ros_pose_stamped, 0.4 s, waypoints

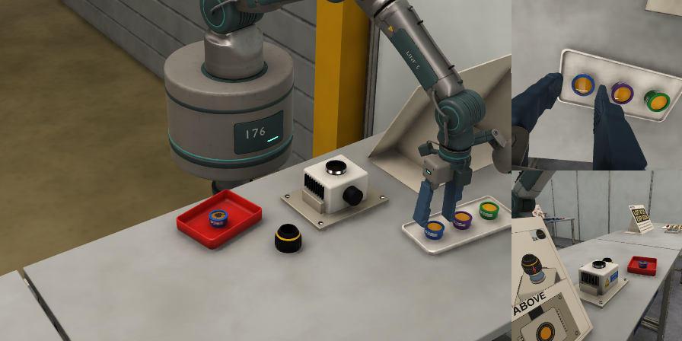R 706 142 52, 0 0 -100, 10 99 0, 54. Base. Camera 1738 -910 1082, -73 42 -54, 50 86 -1
pose: {position: {x: 0.7057, y: 0.1417, z: 0.0515}, orientation: {x: -0.051, y: -0.999, z: 0.001, w: 0.002}}
gripper: {position: 0.0543}
base: {forward: 0.0000, left: 0.0000, turn_left: 0.000}

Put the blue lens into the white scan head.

pose: {position: {x: 0.7044, y: 0.1366, z: 0.0273}, orientation: {x: -0.051, y: -0.999, z: -0.001, w: 0.000}}
gripper: {position: 0.0484}
base: {forward: -0.0001, left: 0.0002, turn_left: 0.000}
